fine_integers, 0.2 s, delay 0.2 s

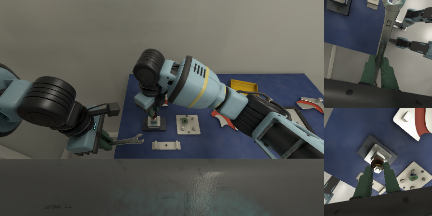R 423 33 102, 1 0 -100, 78 -63 1, 22. L 278 160 143, 1 -21 -98, -100 -7 0, 12. Base. Head 0 54. Camera 113 0 552, 59 0 -81, 0 -100 0
42316,3291,10183,28358,13483,199,2155,27800,16019,14313,21860,-20433,2282,1230,0,0,0,0,9441

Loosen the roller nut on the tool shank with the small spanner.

42216,3324,10182,28427,13351,209,1555,27804,16017,14335,21855,-20430,2290,0,1,1,0,0,9425
